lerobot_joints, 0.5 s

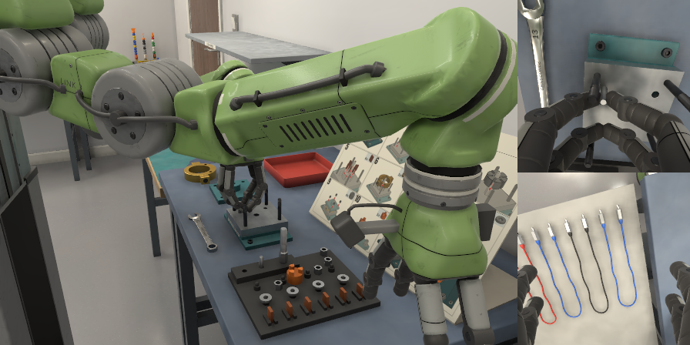R joints 35 5 62 40 128 137 3, 480 -478 171, 0 0 -100, 0 100 0, 126, tips 18 -74 147, 18 74 147, -18 74 147, -18 -74 147. L joints -22 -15 19 107 136 136 -10, 366 50 62, 2 -13 -99, 96 28 -2, 2, tips 18 8 146, 18 -10 147, -18 -5 145, -18 5 145. Torso joints 838. Base. Camera 283 -794 481, 13 92 -38, 99 -14 -1
{"right_j1.pos": 35.1, "right_j2.pos": 5.4, "right_j3.pos": 62.3, "right_j4.pos": 39.7, "right_j5.pos": 128.2, "right_j6.pos": 137.0, "right_j7.pos": 3.1, "right_grip.pos": 100, "right_thumb_x.pos": 18.4, "right_thumb_y.pos": -73.9, "right_thumb_z.pos": 146.7, "right_index_x.pos": 18.4, "right_index_y.pos": 73.7, "right_index_z.pos": 146.7, "right_middle_x.pos": -18.4, "right_middle_y.pos": 73.7, "right_middle_z.pos": 146.7, "right_ring_x.pos": -18.4, "right_ring_y.pos": -73.7, "right_ring_z.pos": 146.7, "left_j1.pos": -22.0, "left_j2.pos": -15.0, "left_j3.pos": 18.8, "left_j4.pos": 107.1, "left_j5.pos": 136.1, "left_j6.pos": 135.9, "left_j7.pos": -10.3, "left_grip.pos": 1, "left_thumb_x.pos": 18.4, "left_thumb_y.pos": 8.1, "left_thumb_z.pos": 146.3, "left_index_x.pos": 18.4, "left_index_y.pos": -9.7, "left_index_z.pos": 146.6, "left_middle_x.pos": -18.4, "left_middle_y.pos": -5.1, "left_middle_z.pos": 145.1, "left_ring_x.pos": -18.4, "left_ring_y.pos": 5.1, "left_ring_z.pos": 145.1, "t1.pos": 838.3, "forward.pos": 0.0, "left.pos": 0.0, "turn_left.pos": 0.0}

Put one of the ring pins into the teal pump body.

{"right_j1.pos": 35.1, "right_j2.pos": 5.4, "right_j3.pos": 62.3, "right_j4.pos": 39.7, "right_j5.pos": 128.2, "right_j6.pos": 137.0, "right_j7.pos": 3.1, "right_grip.pos": 100, "right_thumb_x.pos": 18.4, "right_thumb_y.pos": -73.8, "right_thumb_z.pos": 146.7, "right_index_x.pos": 18.4, "right_index_y.pos": 73.6, "right_index_z.pos": 146.7, "right_middle_x.pos": -18.4, "right_middle_y.pos": 73.6, "right_middle_z.pos": 146.7, "right_ring_x.pos": -18.4, "right_ring_y.pos": -73.6, "right_ring_z.pos": 146.7, "left_j1.pos": -21.9, "left_j2.pos": -14.8, "left_j3.pos": 17.7, "left_j4.pos": 106.7, "left_j5.pos": 137.5, "left_j6.pos": 133.7, "left_j7.pos": -9.0, "left_grip.pos": 0, "left_thumb_x.pos": 18.4, "left_thumb_y.pos": -8.9, "left_thumb_z.pos": 137.7, "left_index_x.pos": 18.4, "left_index_y.pos": 16.0, "left_index_z.pos": 133.4, "left_middle_x.pos": -18.4, "left_middle_y.pos": 15.3, "left_middle_z.pos": 133.0, "left_ring_x.pos": -18.4, "left_ring_y.pos": -15.3, "left_ring_z.pos": 133.0, "t1.pos": 838.3, "forward.pos": 0.0, "left.pos": 0.0, "turn_left.pos": 0.0}
